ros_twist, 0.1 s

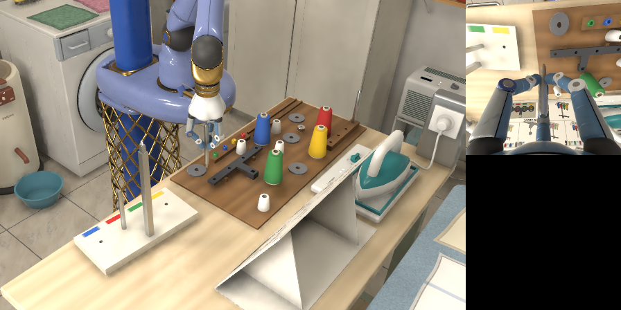R 422 -298 176, 0 1 -100, 57 82 1, 6, tips 0 -12 146, 11 5 146, -8 5 146. Base. Camera 1094 -1110 916, -47 65 -59, 79 61 4

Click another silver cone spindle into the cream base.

twist: {linear: {x: -0.064, y: -0.228, z: -0.033}, angular: {x: -0.01, y: -0.07, z: -0.14}}
gripper: {position: 0.000}
thumb: {thumb_x: 0.000, thumb_y: 0.000, thumb_z: 0.000}
index: {index_x: 0.000, index_y: 0.000, index_z: 0.000}
middle: {middle_x: 0.000, middle_y: 0.000, middle_z: 0.000}
cmd_vel: {linear: {x: 0.000, y: 0.000}, angular: {z: 0.00}}
